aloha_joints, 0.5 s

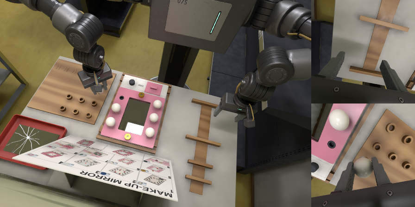R joints 116 49 -120 133 -72 6 129, 400 -319 97, 0 -1 -100, 67 -74 0, 35. L joints 116 30 -112 129 -70 12 4, 420 200 131, 0 0 -100, -5 -100 0, 74. Torso joints 662. Base. Camera 779 -81 767, -48 0 -88, -18 98 10
[2.028, 0.520, -1.953, 2.251, -1.216, 0.217, 0.070, 0.68, 2.031, 0.847, -2.097, 2.319, -1.252, 0.106, 2.244, 0.32, 0.662, 0.000, 0.000, 0.000]

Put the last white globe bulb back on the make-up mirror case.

[2.026, 0.519, -1.954, 2.250, -1.216, 0.215, 0.070, 0.68, 1.969, 0.624, -2.040, 2.391, -1.184, 0.061, 2.536, 0.27, 0.663, 0.000, 0.000, 0.000]
